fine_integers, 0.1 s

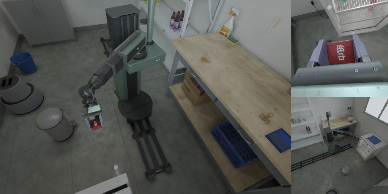R 490 -498 990, 75 -14 -64, -19 -98 0, 54. Base. Camera 910 -475 1697, -51 34 -79, 51 86 5
49031,-49844,99024,27657,-2609,12859,5396,0,0,0

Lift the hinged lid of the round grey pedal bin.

49016,-49861,99018,27642,-2625,12845,4405,-393,104,-1308
